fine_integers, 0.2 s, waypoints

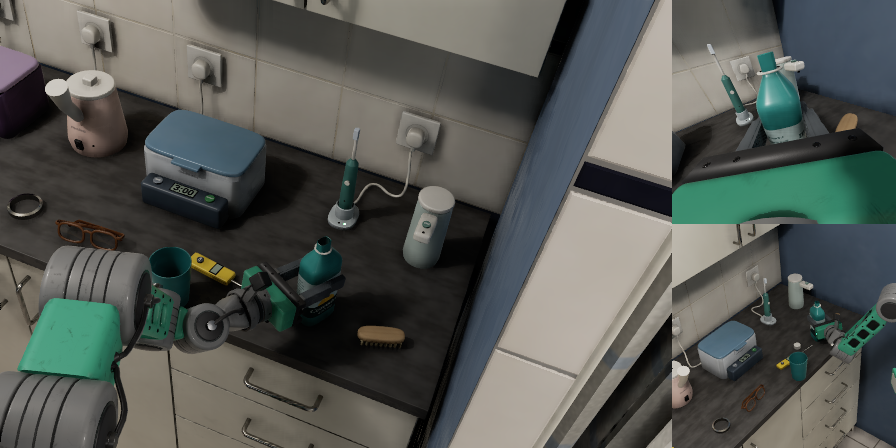R 559 409 103, 95 27 -13, 27 -96 0, 50. Camera 144 -296 1026, 36 61 -70, 91 -41 11
55868,40910,10342,-22187,-3071,-19377,4978

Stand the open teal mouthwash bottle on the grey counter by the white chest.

55935,40997,10275,-22289,-3125,-19207,8578
